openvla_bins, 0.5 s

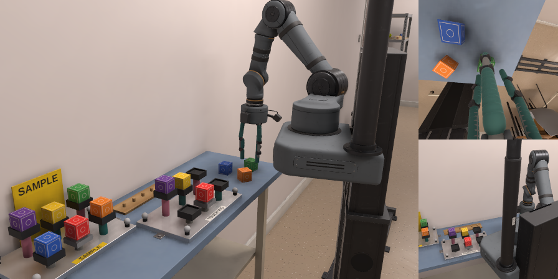R 166 63 1479, -1 96 29, -38 -27 89, 60. Base. Camera 543, 0 -96 -29

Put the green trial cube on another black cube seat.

128 146 133 128 128 128 106 128 128 128
